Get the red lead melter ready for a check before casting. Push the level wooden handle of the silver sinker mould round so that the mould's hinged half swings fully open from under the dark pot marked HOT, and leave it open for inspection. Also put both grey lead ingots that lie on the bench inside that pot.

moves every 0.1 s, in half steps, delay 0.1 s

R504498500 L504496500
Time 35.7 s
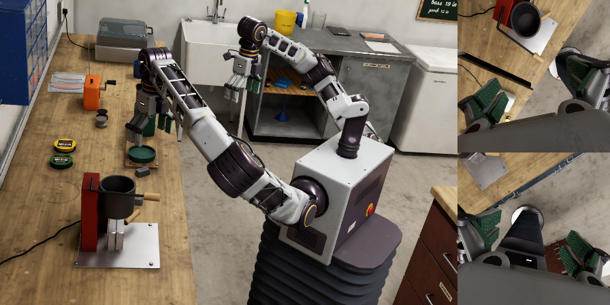C529 R537678675500600500560500580112e609666729 L470685596500600500560500580112e530658520

R504494500 L504492500
R504482500e497486499 L504480500e496482506
R504466500e497468499 L504466500e497466503
R504450500e497456499 L504450500e498452505
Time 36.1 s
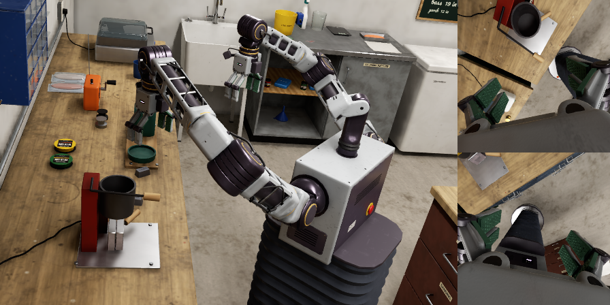C529 R537675675500600500560500580112e609665729 L470683596500600500560500580112e530657520

R505444502e496454495 L504444500e497450508
R504446500e496456495 L504446500e497452508
R504454500e495460498 L504454500e496456506
R503458501e496460500 L504456500e496456506
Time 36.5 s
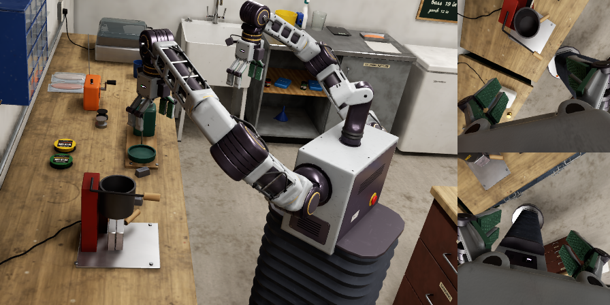C529 R537664675500600500560500580112e609654728 L470671596500600500560500580112e530646521

R503456501e497460499 L503456501e496456506
R504456500e497460499 L504456500e496456506
R506460499e497462499 L504458500e495458504
R504460500e496462500 L504458500e495460504
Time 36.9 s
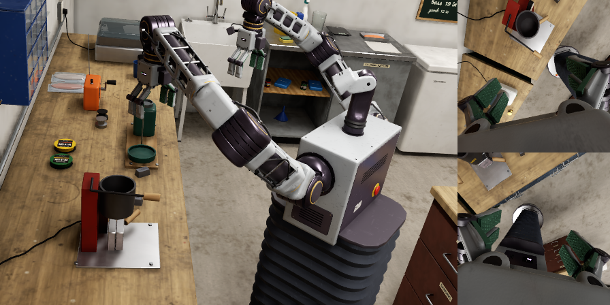C529 R537655675500600500560500580112e609645728 L470662596500600500560500580112e530637521

R504468500e497466503 L504466500e494462502
R504480500e497476503 L504480500e496472500
hold
hold
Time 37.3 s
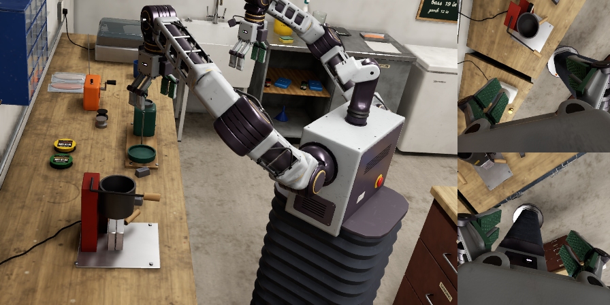C529 R537649675500600500560500580112e609637729 L470657596500600500560500580112e530630520

hold
R504496500
hold
hold
hold
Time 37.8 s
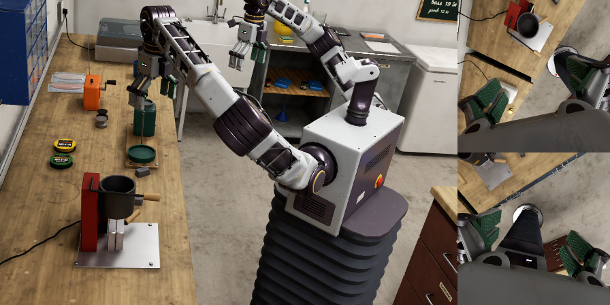C529 R537650675500600500560500580112e609638729 L470657596500600500560500580112e530630520

L506496498
L505498496500498500500
L504498494502496499500
L503498492502496499500
L503498488502496499500
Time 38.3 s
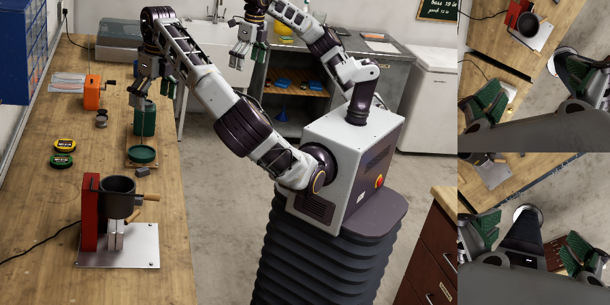C529 R537650675500600500560500580112e609638729 L470657595501600501559499581112e530630519

L505500487502494499500e505500496
L505500485502494499500e507500495
L505500485502494499500e504502494
L504502483504492498500e503506492
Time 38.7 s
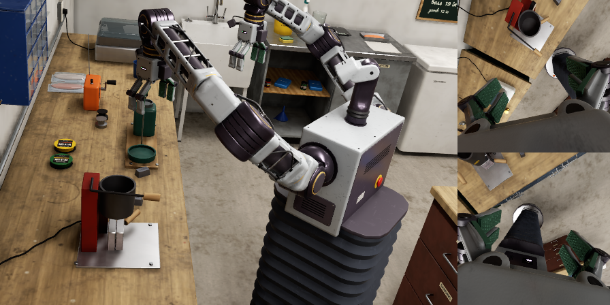C529 R537650675500600500560500580112e609638729 L470658592501600502555497583112e531631517

L504502483504492498500e502508490
L505504481503492497500e502510488
L504504479505490496500e503508488
L506506478505490496500e505510487
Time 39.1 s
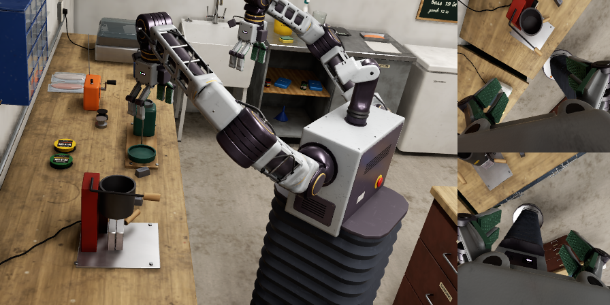C529 R537650675500600500560500580112e609638729 L470659588503600505550494586112e532634514

L506508478505490496500e505512485
L507510480505490496500e505514485
L507510480505490496500e505514485
L508512479505490496500e505516485
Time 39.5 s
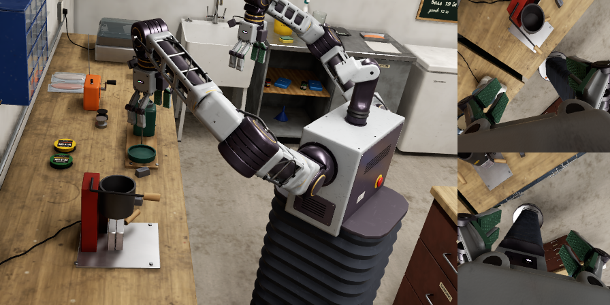C529 R537650675500600500560500580112e609638729 L470662584506599510543489590112e534637509

L508512479507488495500e503516486
L509514481506488493500e504520483
L510516483506490493500e500522485
L508518483506490493500e503520486
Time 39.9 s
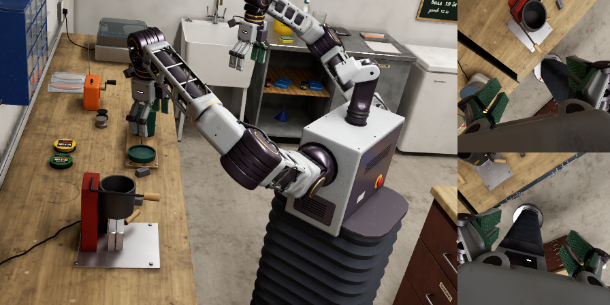C529 R537650675500600500560500580112e609638729 L471665580508599514536484592112e535642504

L509518485508490492500e503522486
L512520488507490491500
L514520492507490491500
L513522495507490491500
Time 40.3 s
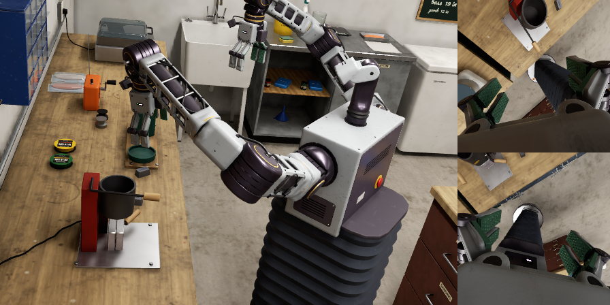C529 R537650675500600500560500580112e609638729 L472670576513597521526476593112e536648500

L514522496507492491500
L515524500507492491500
L515524505507492491500e492532491
L516524506506494489500e488536492
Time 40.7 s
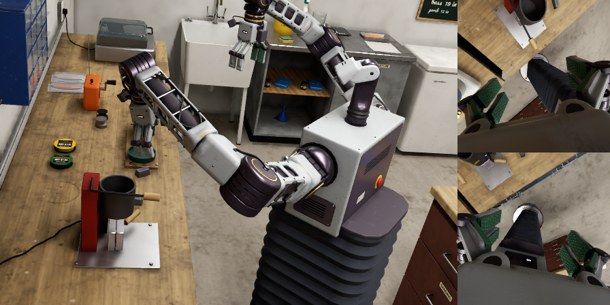C529 R537650675500600500560500580112e609638729 L474676575518594528518469593112e537654497

L517524510506494489500e487536495
L519524514508494488500e487540495
L520522516508496488500e484538498
L521522519506498489500e482540499
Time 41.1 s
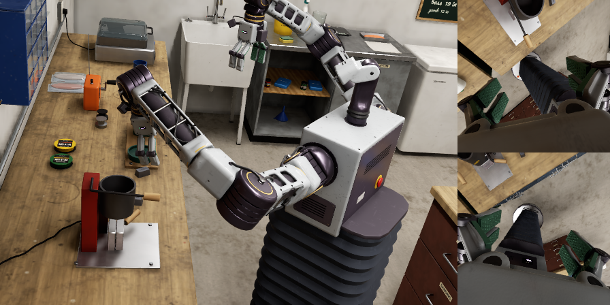C529 R537650675500600500560500580112e609638729 L477682577525591534510463592112e536662495

L523522523504498490500e477542503
L523518527503498488500e476538506
L522518532505498487500e475536508
L523518534505498487500e475540508
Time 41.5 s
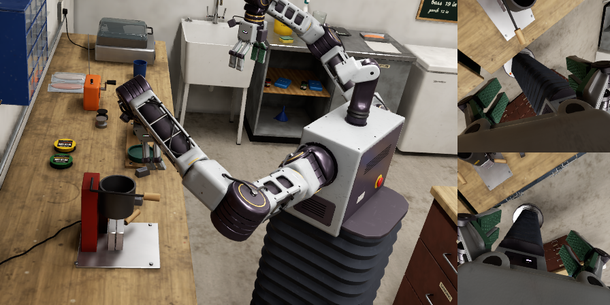C529 R537650675500600500560500580112e609638729 L481687582532587538504458591112e533669495

L521518534503498488500e474538511
L520516537502498488500e467534519
L519518540499498487500e467536519
L516516543497496488500e461532525
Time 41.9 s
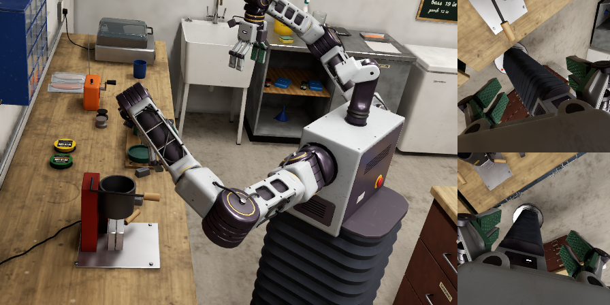C529 R537650675500600500560500580112e609638729 L485692590539582541499456590112e528676497

L512520545495492487500
L508520549493490488500
L505520552489490489500e454528539
Re497498499 L503522558486488488500e452522546
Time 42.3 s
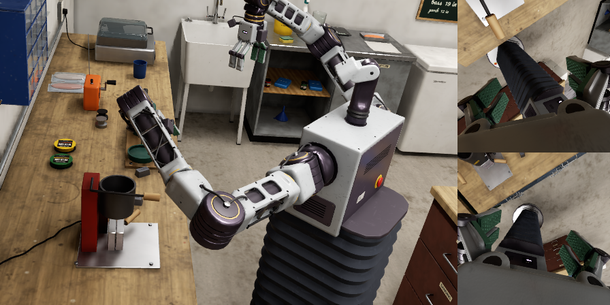C529 R537650675500600500560500580112e609638729 L487697600545580540490460591112e521682502

Re498500496 L500524561483486490500e453516548
L499526568479482492500e447514555
L497524575475480493500e445512565
L499522570477480497500e452502562
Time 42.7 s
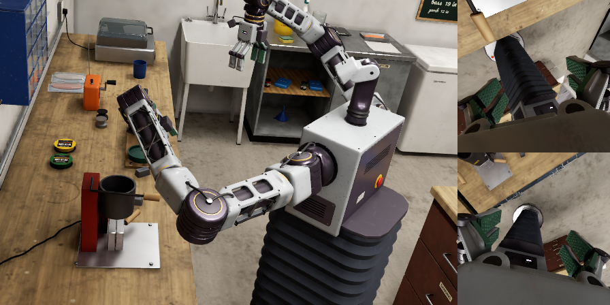C529 R537650675500600500560500580112e609637729 L486703611548581535479472594112e512686511

L501522563478482499500e461498556
L501518558478482500500e463494557
L502516556477482503500e465490556
Re497502497 L501516554478482505500e470486556
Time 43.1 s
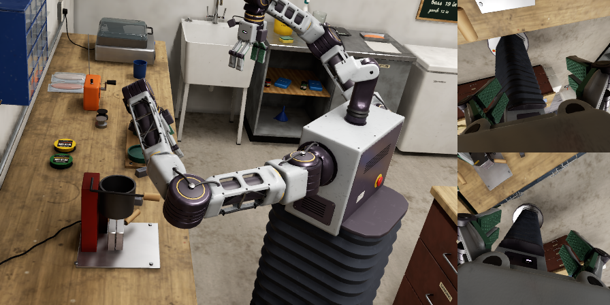C529 R537650675500600500560500580112e609637729 L485708626546585526465490593112e503685524

L500514552479482507500e474484557
L501512549480480509500e476484556
Re493506499 L501510548479480511500e479478557
L500508546479482513500e482470555
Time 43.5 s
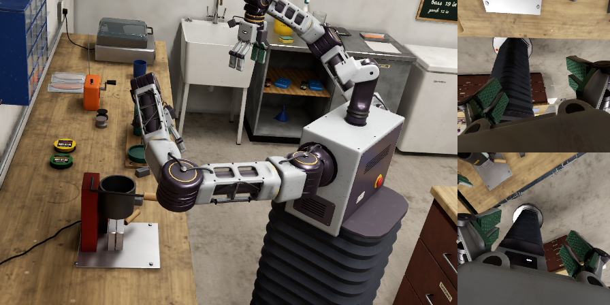C529 R537650675500600500560500580112e609637729 L484711636540590518454502589112e497682535

L500510541479482513500e485474556
L499504539482482514500e488472553
L498504536483482516500e491472550
L496500532486482517500e494470546
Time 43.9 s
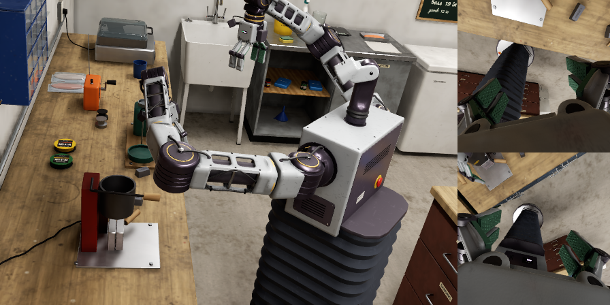C529 R537650675500600500560500580112e609638729 L484714646530595508442512580112e494676547

L497502529486482517500e495472545
L495500528486482519500e497472545
L493498525488484518500e499470544
L494496522488484518500e501474539
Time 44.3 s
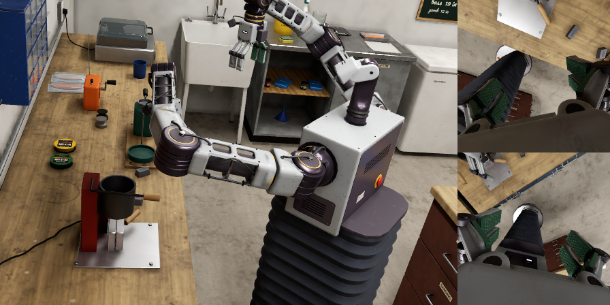C529 R537650675500600500560500580112e609637729 L482715653516599499428512568112e493669556

L493494520490484517500e502476536
L493494518491486519500e504472540
R504496500 L492492517493486518500e505472533
L493490514494486516500e505476533
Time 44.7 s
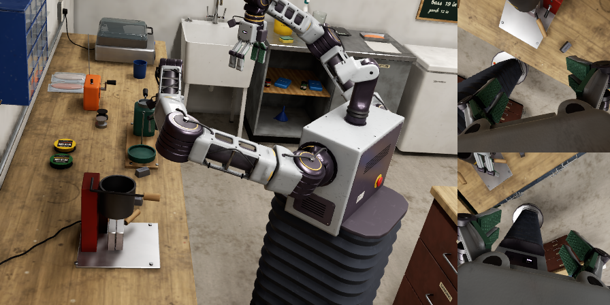C529 R537650675500600500560500580112e609637729 L479715658503600492419508558112e494663563

L492490512494488516500e506478530
L492492512494490516500e506480530
L493490509495490515500e505484526
L495490509497490512500e505486522
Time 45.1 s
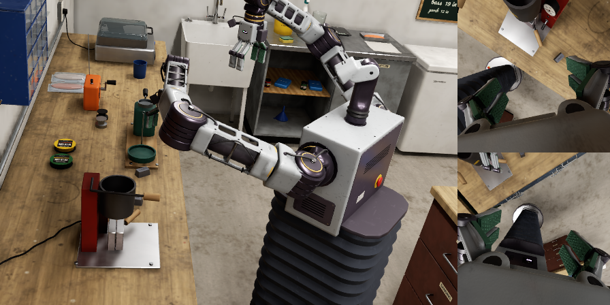C529 R537650675500600500560500580112e609637729 L477714661493599487414500550112e495658568

L494492507498492512500e506486519
L495492504498494510500e506488519
L497490503498494510500e504490520
L497492503499494507500e503492516
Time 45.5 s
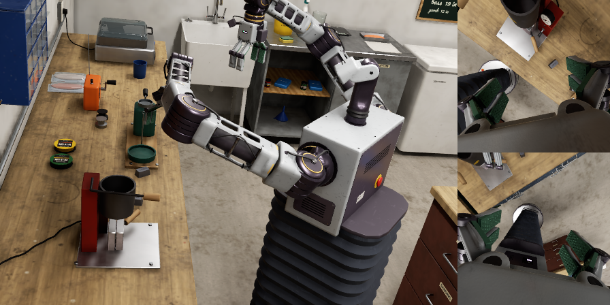C529 R537650675500600500560500580112e609637729 L475713662485598484411494545112e497654571

L499492503500496504500
L501494502500498504500
hold
hold
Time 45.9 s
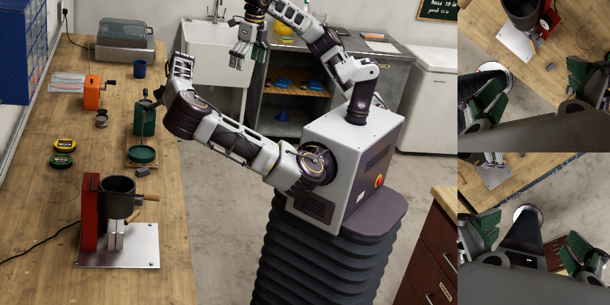C529 R537650675500600500560500580112e609637729 L474712663482597483410490542112e497652573

hold
hold
hold
L506494499
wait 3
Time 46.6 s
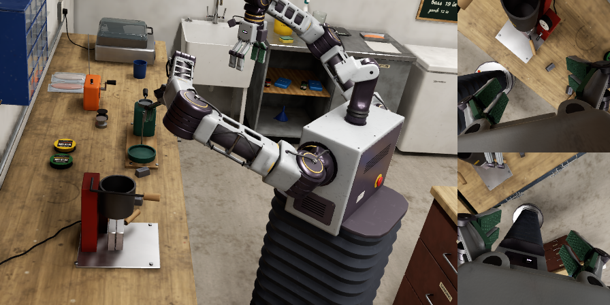C529 R537650675500600500560500580112e609637729 L474711663481597483410490542112e497652573

L502502499498500501491
L501510497498500501481
L498520496500500500500
L497530493500500500486
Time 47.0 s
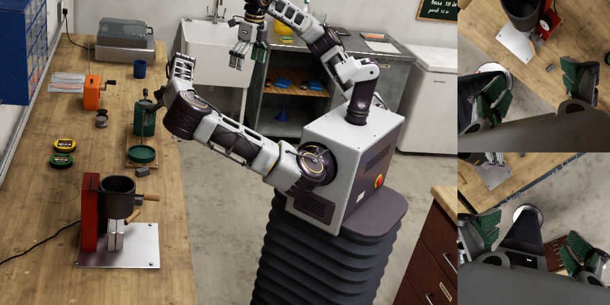C529 R537649675500600500560500580112e609637729 L474713663481597482410490542094e497653573

L493544490
L492556491500500500489
L491562489e493524499
L493568488503500501488e494522501
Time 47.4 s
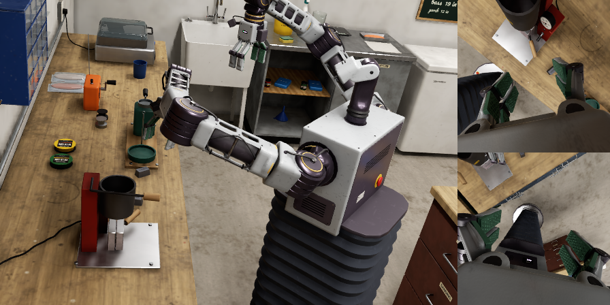C529 R537650675500600500560500580112e609637729 L472724661481597482410491542075e495657572

L492572486
L492572486500500500488
L489574485
L485576485500500500489
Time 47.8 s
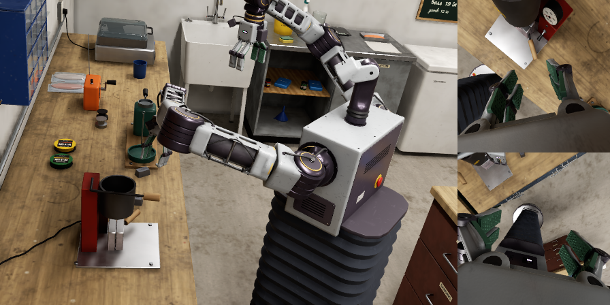C529 R537649675500600500560500580112e609637729 L469741658481597482410490542055e494663570

L485576485e493530505
L486576482501500502492e494530507
L488570483e495528504
L490568482
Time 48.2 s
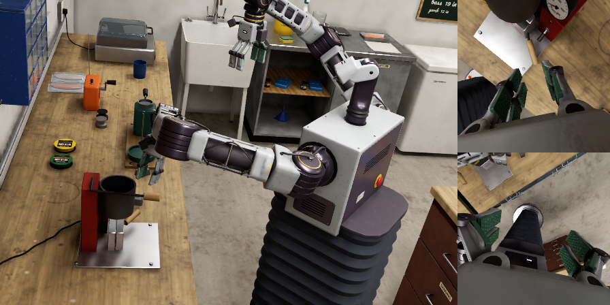C529 R537650675500600500560500580112e609637729 L465758654481597482410490542040e492669570

L491560484
L492554486
L494542492
L495532493
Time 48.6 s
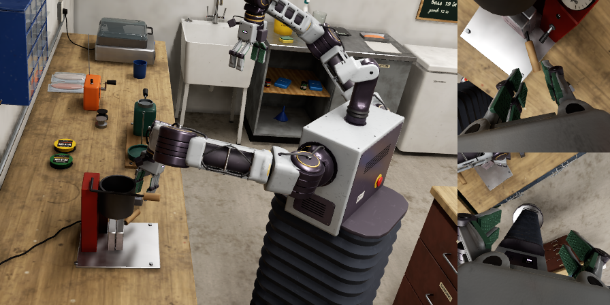C529 R537650675500600500560500580112e609637729 L462772651481597482410490542040e491676570

L497522497
L499512498
L500502500
hold
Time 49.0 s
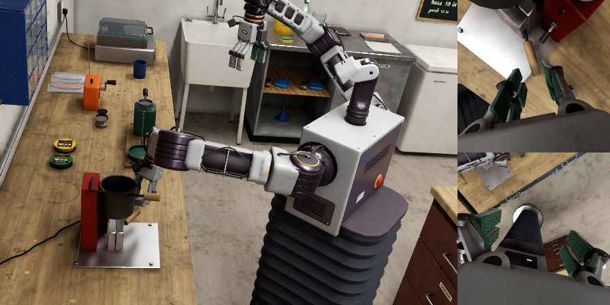C529 R537650675500600500560500580112e609637729 L461777651481597482410490542040e491679571

hold
L504502498e500500511
L501510497
L498522494
L496532491
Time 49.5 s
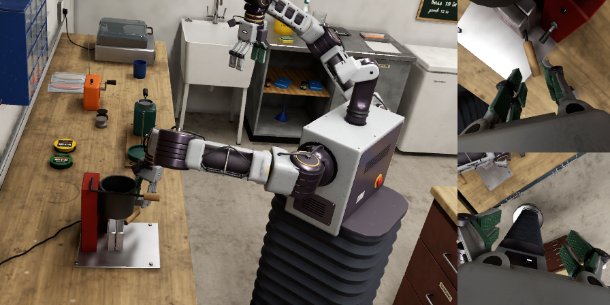C529 R537649675500600500560500580112e609637729 L461778650481597482410490542040e491679571

L495540489
L494542492
L496540491
L497532493e500514515
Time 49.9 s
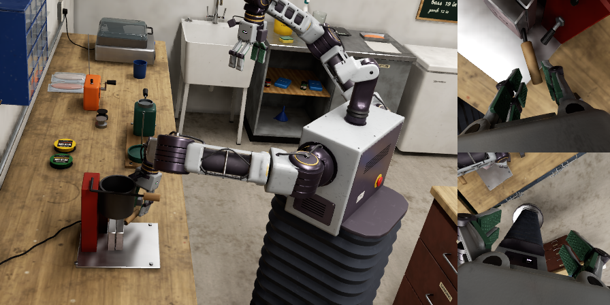C529 R537650675500600500560500580112e609637729 L459787648481597482410490542040e491683572

L496522495
L496512500
L501506502
hold
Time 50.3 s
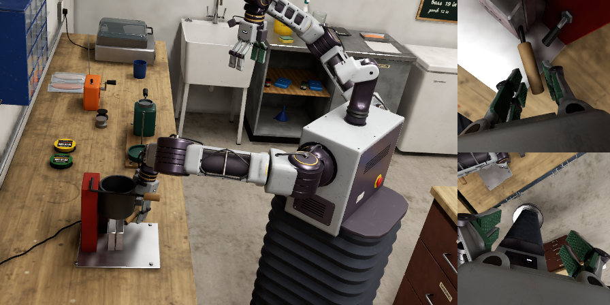C529 R537650675500600500560500580112e609637729 L458793647481597482410490542040e491686573

hold
hold
L506496498
L508496499
L512496497
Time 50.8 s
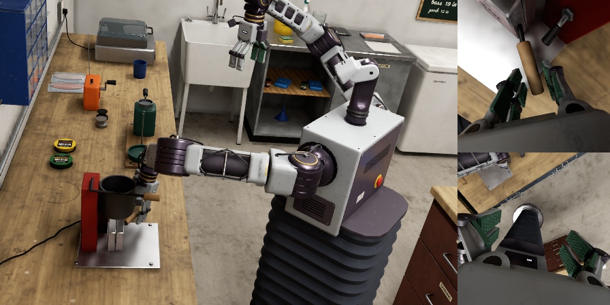C529 R537649675500600500560500580112e609637729 L458794647481597482410490542040e491686573

L516496496
L519496494499506498500
L521496493497512499500
L525496492495516498500
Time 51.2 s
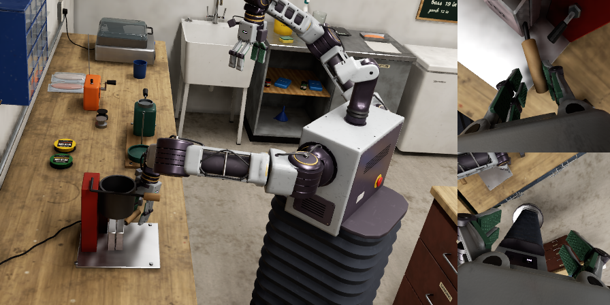C529 R537650675500600500560500580112e609637729 L460794646481597482410490543040e491685572

L527496491495518498500e501508491
L530496489495520498500e500516485
L531496487495522498500
L532498484493524499500
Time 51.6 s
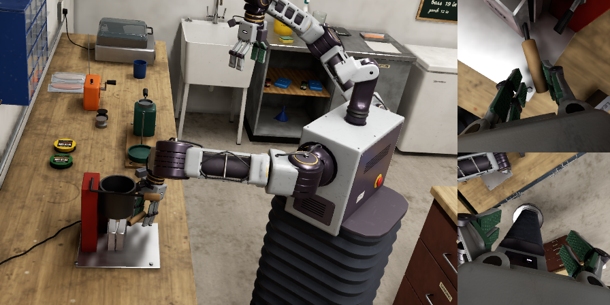C529 R537649675500600500560500580112e609637729 L465793644480596482417493555040e491686569

L533498481492524497500
L533498480492524497500
L530496479492524497500
L530496479492524497500
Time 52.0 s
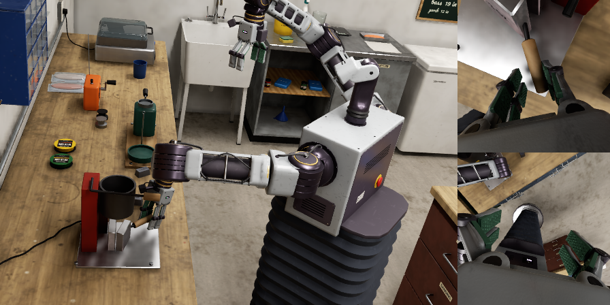C529 R537649675500600500560500580112e609637729 L472794640478596481429498570040e491686565

L529496477492524497500
L527496476495524498500
L524496475495522498500e503514472
L523496477495520498500
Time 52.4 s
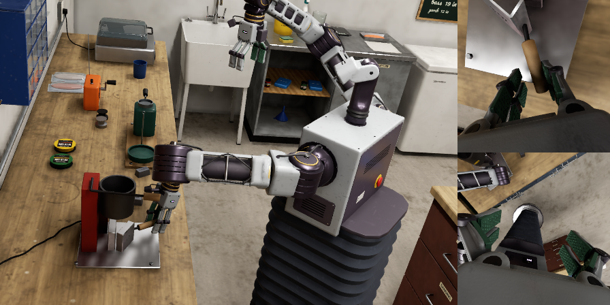C529 R537650675500600500560500580112e609637729 L478793635477595480443503582040e491685561

L521496478495518498500
L518498481496518500500
L515496485496516500500
L512496488496514500500
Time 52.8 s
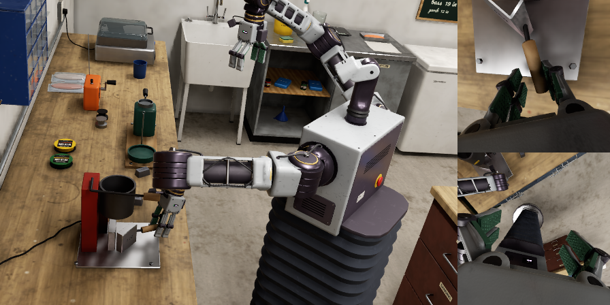C529 R537650675500600500560500580112e609637729 L481793631475595480454506589040e492686556

L511496489497510499500
L509496490498506501500
L506496493498504501500
hold
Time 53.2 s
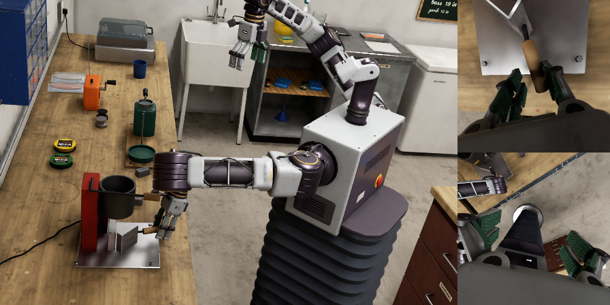C529 R537650675500600500560500580112e609637729 L483793628473594481463508592040e492686554

hold
hold
hold
L506496493500506500500
L509496485497512499500e503506486
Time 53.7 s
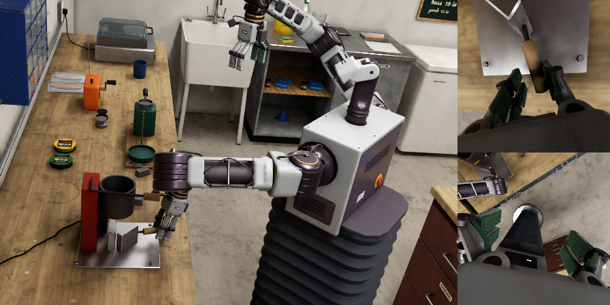C529 R537650675500600500560500580112e609637729 L483793628473594480464509593040e492686554

L511496480497514499500e505514481
L509496481498514501500e505512481
L506496489498508501500e502506490
hold
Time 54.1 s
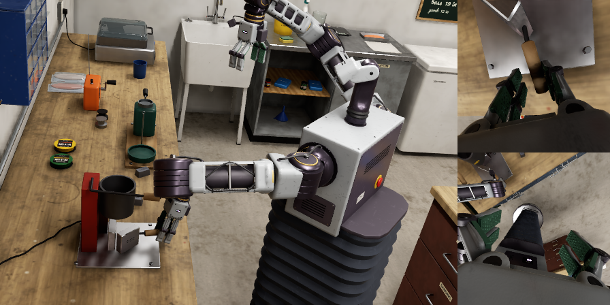C529 R537650675500600500560500580112e609638729 L485793624471594482474511596040e493687549

hold
hold
hold
hold
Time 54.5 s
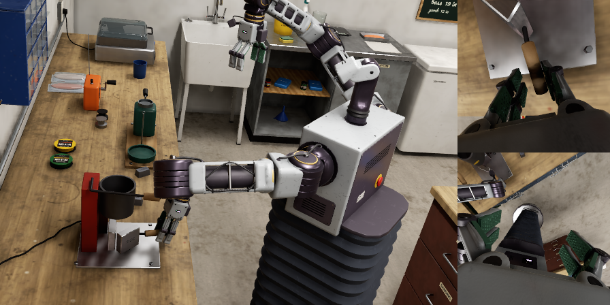C529 R537650675500600500560500580112e609637729 L485793624472594481474511596040e493687548

L505494491498506501500
L508494483497512499500
L511496480497514499500
L509496481496512500500e505508481
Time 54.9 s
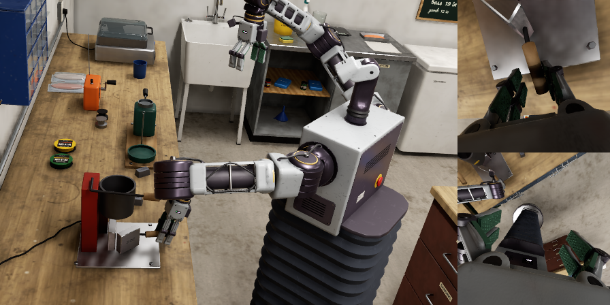C529 R537650675500600500560500580112e609637729 L485793622471594482478512597040e494687546

L506496489498508501500
hold
hold
hold
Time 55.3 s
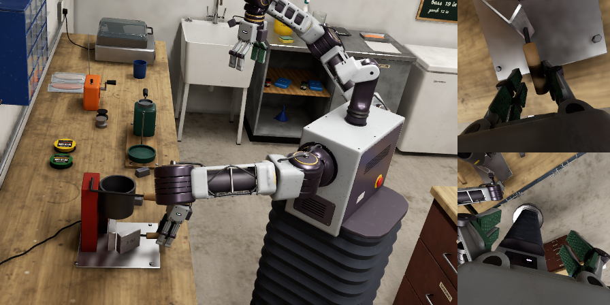C529 R537649675500600500560500580112e609637729 L486793620470594483484513598040e495688543

hold
hold
L505496491498506501500
L508496483496512500500
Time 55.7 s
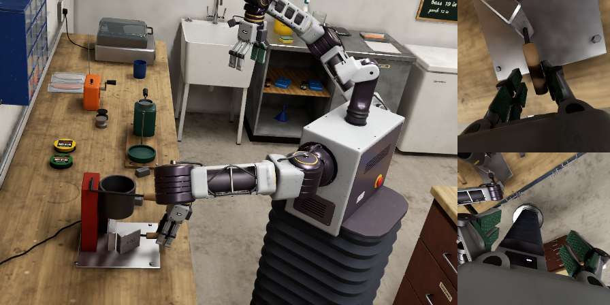C529 R537650675500600500560500580112e609637729 L486793620470594482485513598040e495688543

L508498479496514500500
L507498482498512501500e507510482
L506496489498508501500
hold
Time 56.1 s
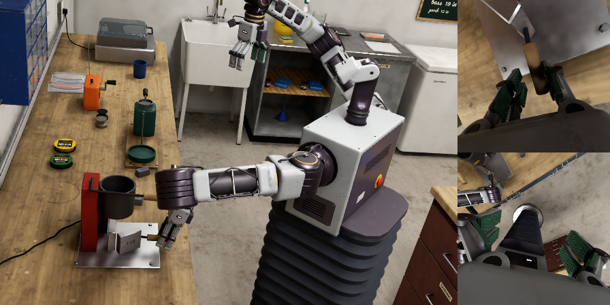C529 R537649675500600500560500580112e609637729 L487793616468593483494516599040e496688539

hold
hold
hold
L503496492498506501500
